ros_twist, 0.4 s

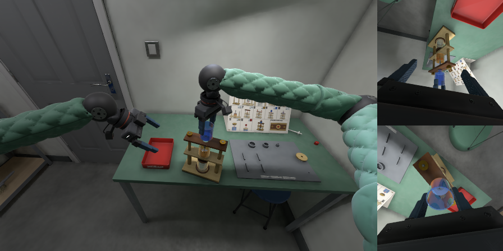R 588 -137 303, 0 0 -100, -64 76 0, 58. L 559 71 304, 9 -65 -75, 99 -3 15, 109. Base. Camera 147 -9 692, 76 -9 -64, -12 -99 0

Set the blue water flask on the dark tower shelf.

right_twist: {linear: {x: 0.001, y: 0.001, z: -0.011}, angular: {x: 0.00, y: 0.00, z: 0.00}}
right_gripper: {position: 0.053}
left_twist: {linear: {x: 0.000, y: 0.000, z: 0.000}, angular: {x: 0.00, y: 0.00, z: 0.00}}
left_gripper: {position: 0.109}
cmd_vel: {linear: {x: 0.000, y: 0.000}, angular: {z: 0.000}}
